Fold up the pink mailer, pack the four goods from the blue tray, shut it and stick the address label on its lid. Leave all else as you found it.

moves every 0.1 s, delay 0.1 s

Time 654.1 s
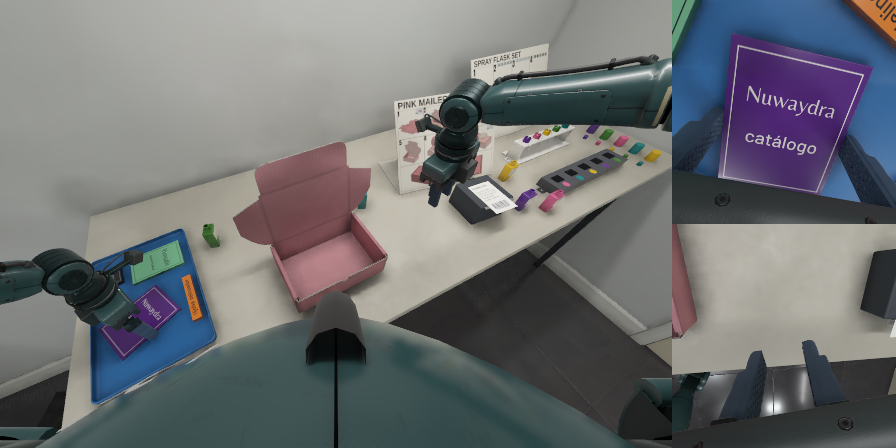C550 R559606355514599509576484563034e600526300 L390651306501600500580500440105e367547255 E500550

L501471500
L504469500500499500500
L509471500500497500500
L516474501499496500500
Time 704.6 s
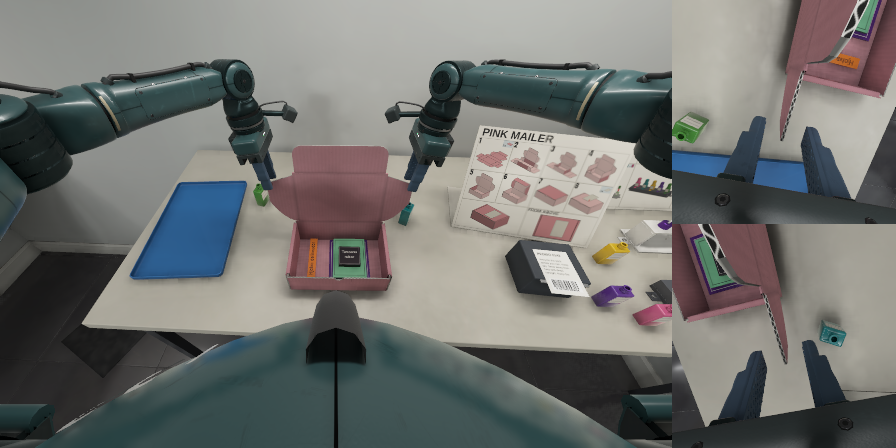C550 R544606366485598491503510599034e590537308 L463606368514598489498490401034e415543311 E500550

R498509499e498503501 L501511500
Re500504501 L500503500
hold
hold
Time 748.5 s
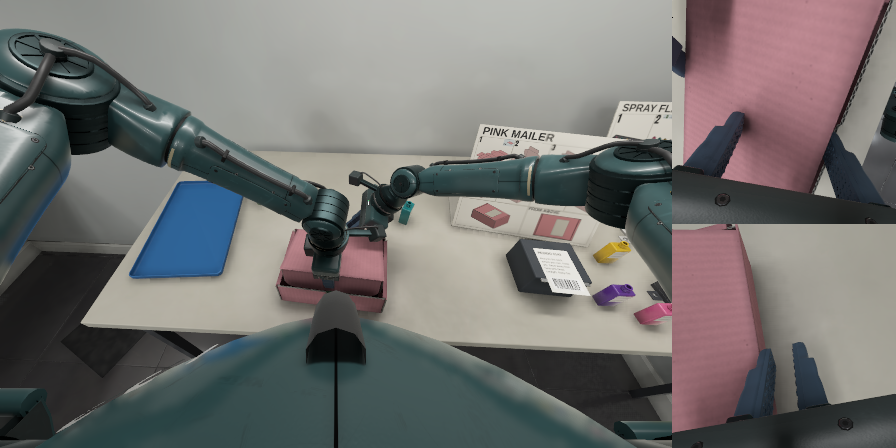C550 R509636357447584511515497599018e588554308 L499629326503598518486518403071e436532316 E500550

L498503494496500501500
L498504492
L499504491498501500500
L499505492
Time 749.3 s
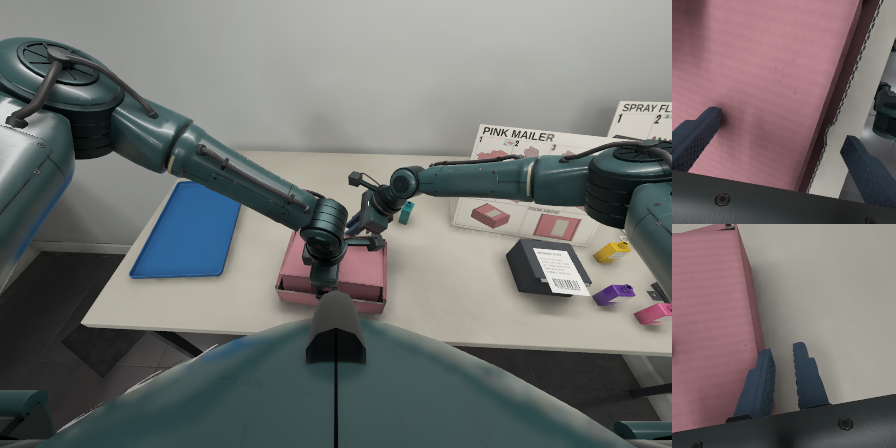C550 R509636357447584510515497599018e587554307 L498631321502599515486515402110e436533316 E500550

L500510498
L500509499
L500508499
hold
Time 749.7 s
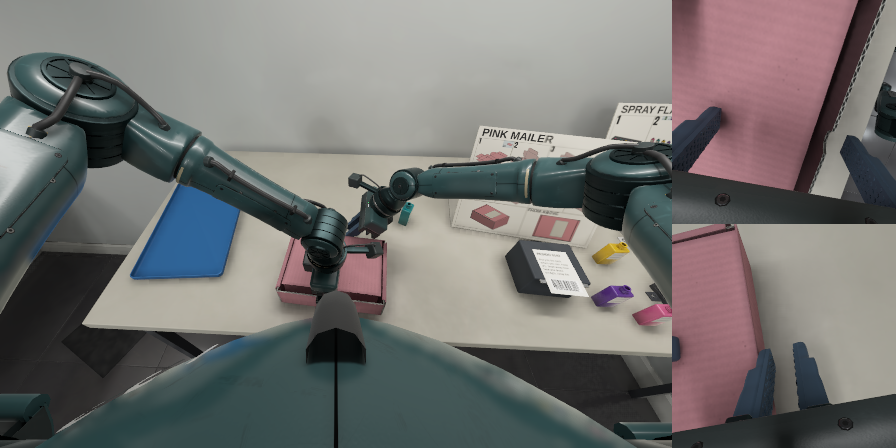C550 R509637357447584510515497599018e587555308 L498636321502599514486515402110e437537316 E500550

L500505499
hold
hold
L500502499500500500500
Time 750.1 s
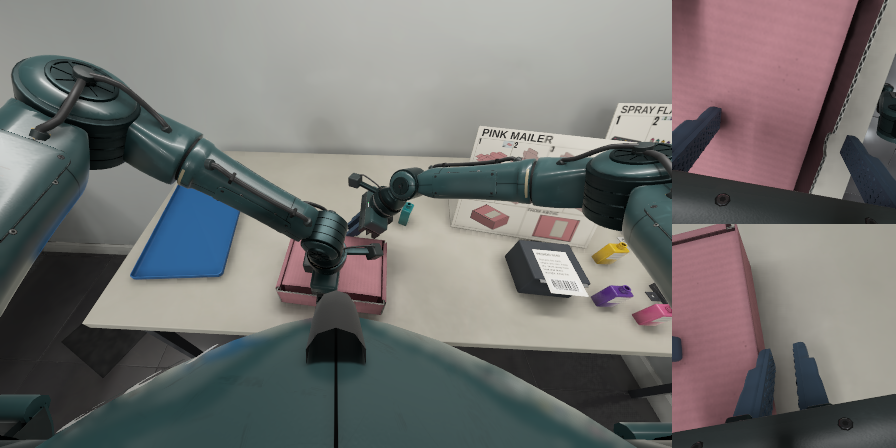C550 R509637357447584510515497599018e587555308 L498637321503599516486516402110e437537316 E500550

L500499500502500500500
R500500498 L500498505502500500500
R500499495500501500500 L501498510
R500500494500502500500 L502500512
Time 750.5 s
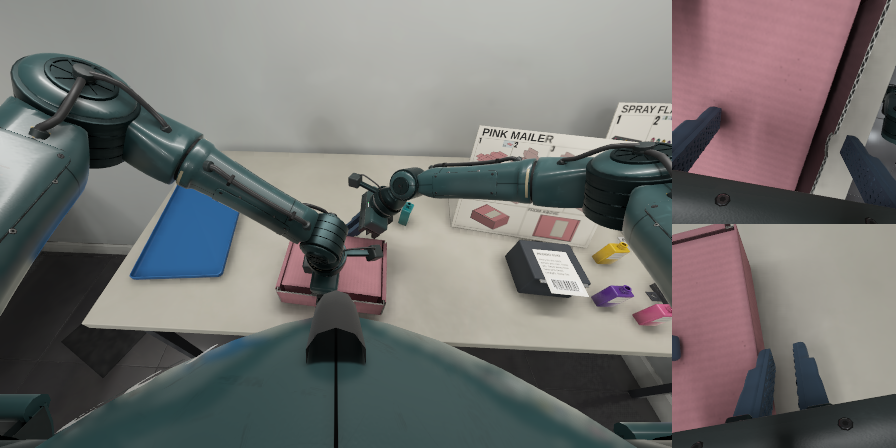C550 R509637356447584510515497599018e588555307 L498636322503598519486519403110e437536316 E500550

R500501494 L502500511
R499501495 L501500509
R498501496499500500500
R499501500 L500499499
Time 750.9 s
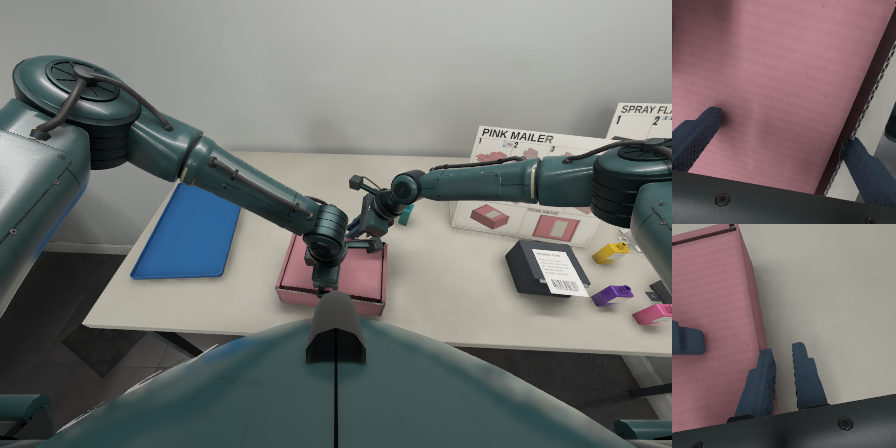C550 R509637355447584512517496599017e589553307 L498636325503598517485517403110e437537316 E500550

R499501503 L499499495
R499500503 L499499495
hold
L500500499
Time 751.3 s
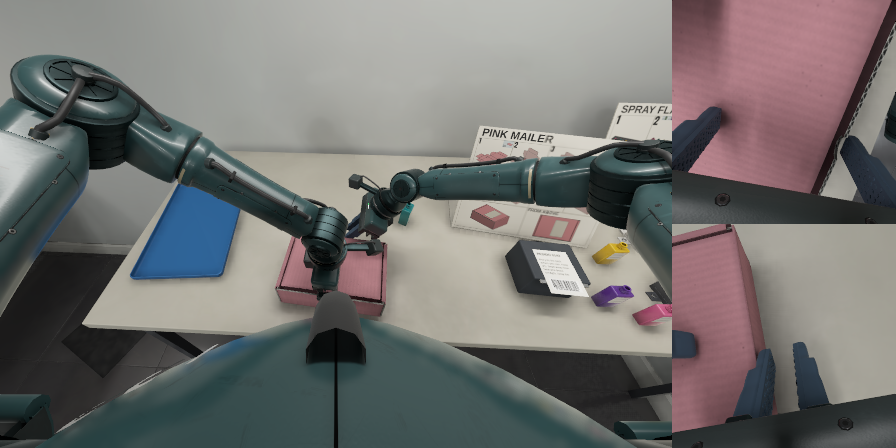C550 R509637356447584511517497599018e588554307 L498636324503598518486518403110e437537316 E500550

hold
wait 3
L501500499
hold
hold
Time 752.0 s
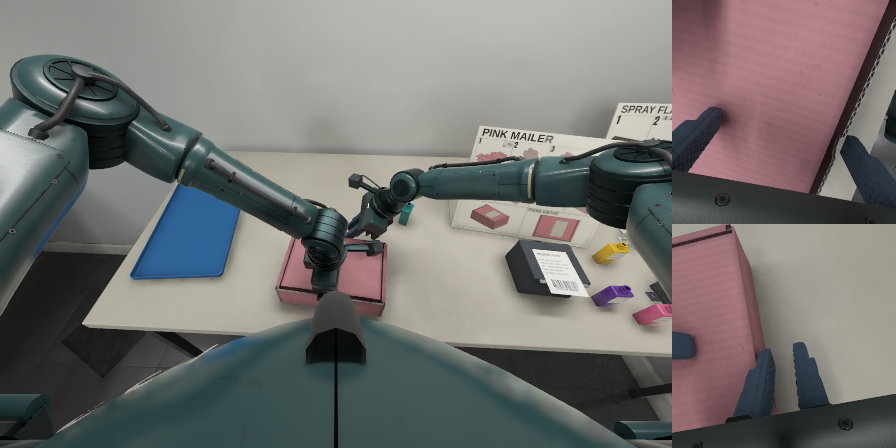C550 R509637356447584511517497599018e588554307 L498636323503598518486519403110e437537316 E500550

hold
R508492504500501500512 L501488500e500488499
R516482508500501498500 L501475500
R524473503499501491500 L500470500
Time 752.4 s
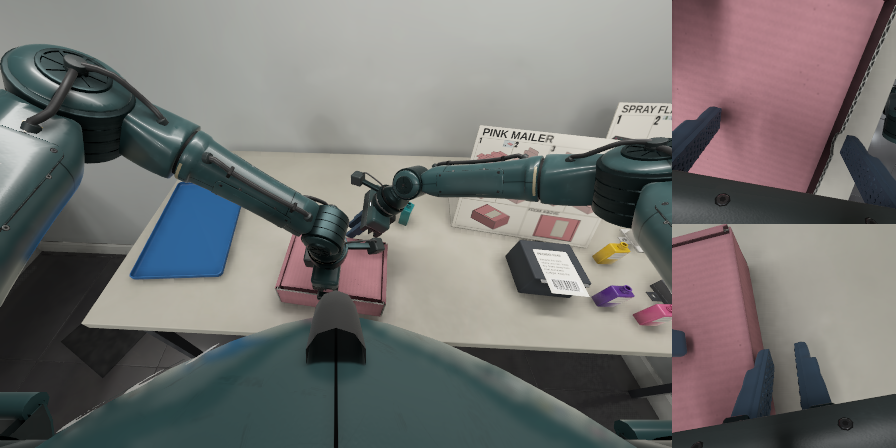C550 R511634357447584512518497598025e589553307 L499632323503598519486519403110e437534316 E500550

R529469494498500485500e507457500 L496473499e495490497
R531470491499500484500e506456497 L490478498498501499500e484484495
R531475491501501485500 L485482496497501498500
R532481491505501486500 L476486492496501498500
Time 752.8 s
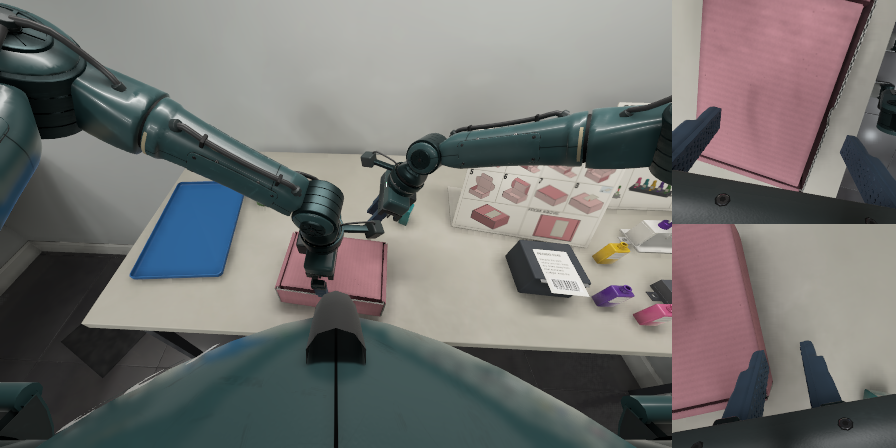C550 R524621355465593511518495598030e593537306 L496621323504598517485517403110e432526314 E500550

R533485493510500487500e518481487 L467488488494500497500
R535491495515500489500e529495481 L458488484492500496500
R537494497520501491500e534505477 L455486483492501496500
R539496498524501491500e537511473 L460486485493501496500
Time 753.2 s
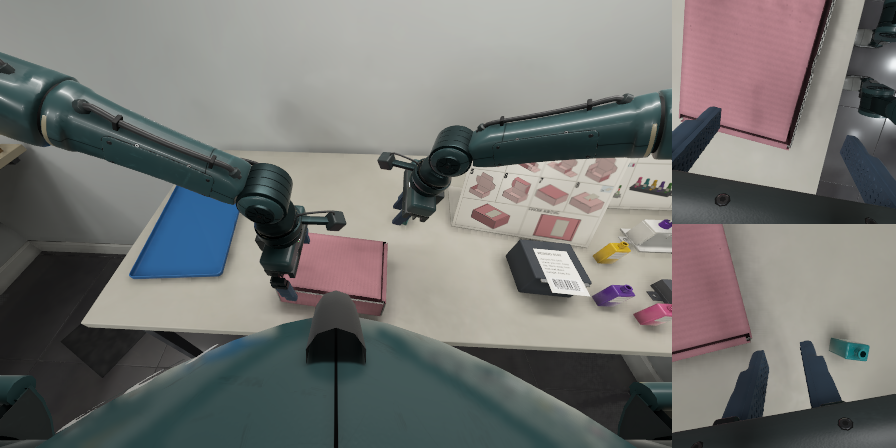C550 R538616352482594528516474595030e601529300 L480615317509599508485509401110e415522308 E500550

R540497499527500491500e536518471 L466489487494501497500e455507473
R541498499527499492500e536526465 L473492490495501498500e465513477
R542497497527500492500 L480495493496501499500
R542497494526500493500 L489496496497500500500
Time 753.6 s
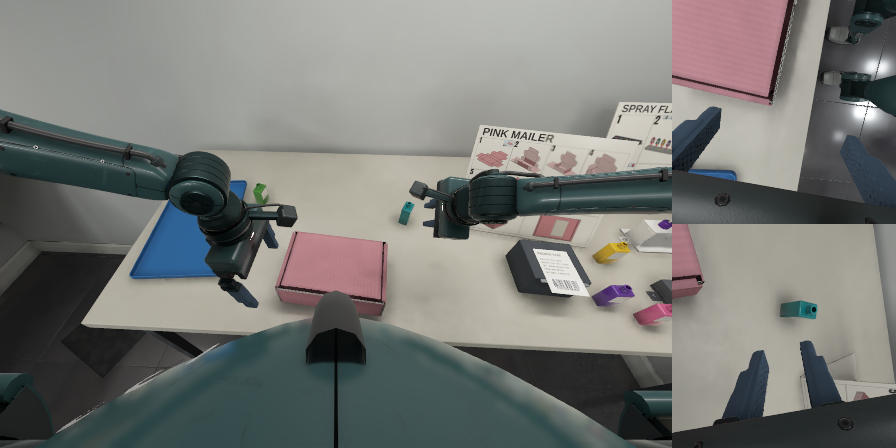C550 R556615351493578562511439578030e617537287 L467611312514599499484501401110e394524297 E500550

R541498489523500494500
R540500485518501494500 L499500500500500500500
R539501481515501495500
R538502477511501496500
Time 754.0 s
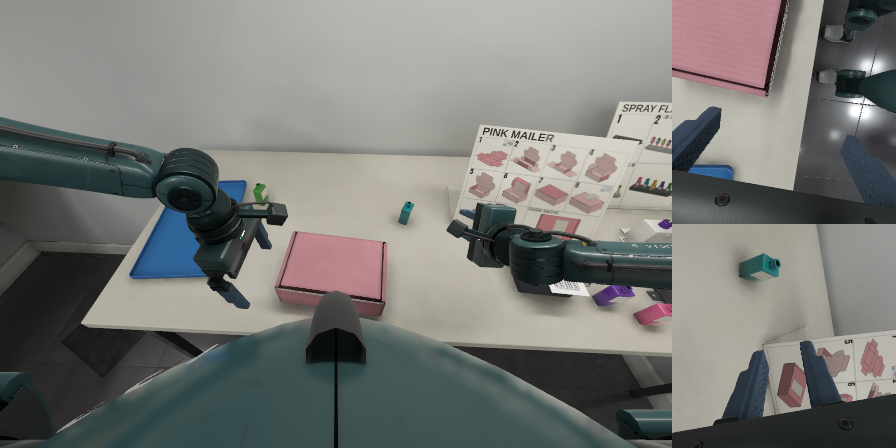C550 R574614345501556583505417555030e628545268 L464610311514599498484500401110e391524294 E500550

R538503473507501497500
R538504468504502498500
R540505461501502499500
R542506457499502500500
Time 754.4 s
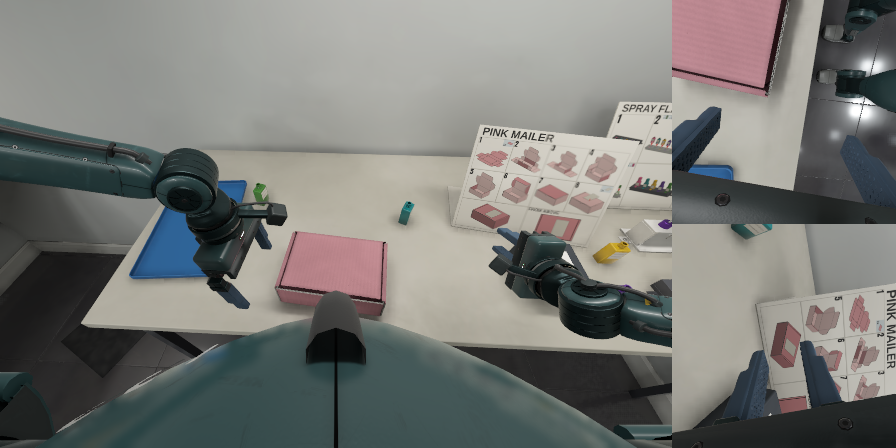C550 R590615332505547588503412547030e634546247 L464610311514599498484500401110e391524294 E500550

R543506456498503500500e499483443
R544507457497503500500e493480448
R544507457497503500500e489483450
R540507460497503500500
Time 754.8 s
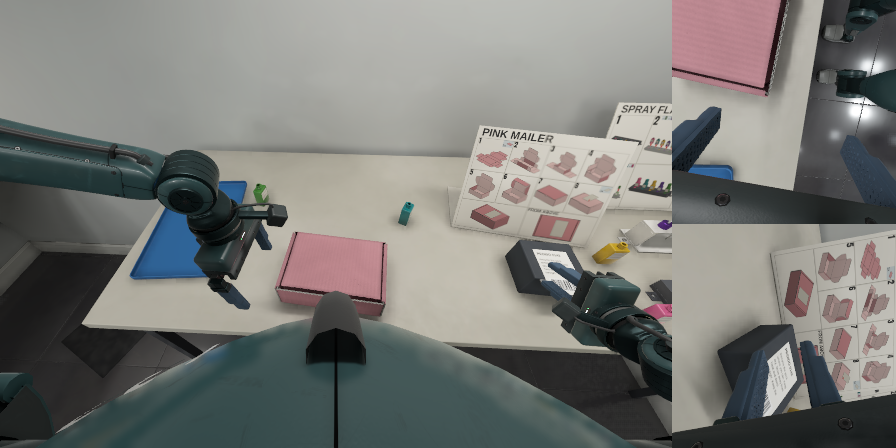C550 R607618315508550586504413550030e633539222 L464610311514599498484500401110e391524294 E500550

R534506464498502500500
R526506472499502500500
R518505481499501500500
R510503489
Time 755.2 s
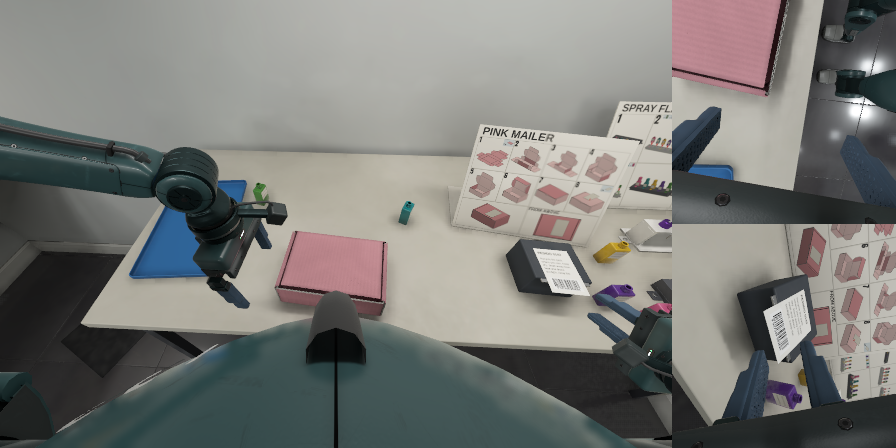C550 R621620299511553584506415552030e627535205 L464610311514599498484500401110e391524294 E500550

hold
R501500500500501500500
hold
hold
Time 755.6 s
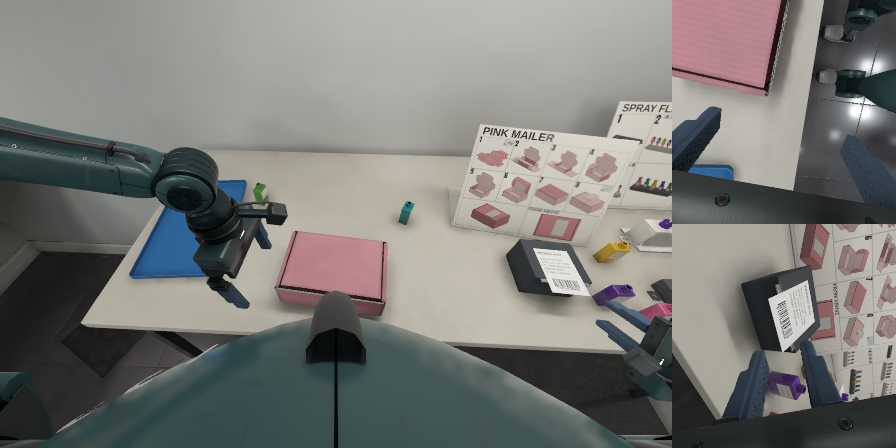C550 R624621296511553584507415553030e626535202 L464610311514599498484500401110e391524294 E500550

R500501501501500500500 L500500500500500500460
R501508506507500499500e506512511 L500500500500500500460
R502515513512500498500e514518528 L500500500500500500460
R502517517514500498500e518517547 L501500501500500500460
